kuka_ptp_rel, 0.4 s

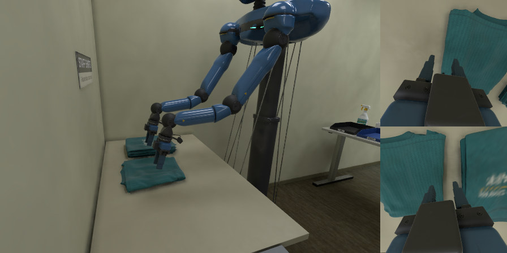R joints -6 27 57 -2 -69 3, 641 -160 131, 26 0 -97, 5 -100 1, 45. L joints -7 27 57 -2 -69 10, 642 156 131, 26 0 -97, 5 -100 2, 45. Torso joints 843. Base. Camera 806 1026 571, -34 -90 -27, -94 34 3

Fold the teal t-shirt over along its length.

R: PTP_REL {A1 0.16, A2 0.97, A3 -1.35, A4 -0.03, A5 0.37, A6 2.82}
L: PTP_REL {A1 0.06, A2 1.15, A3 -1.61, A4 -0.29, A5 0.29, A6 -2.59}
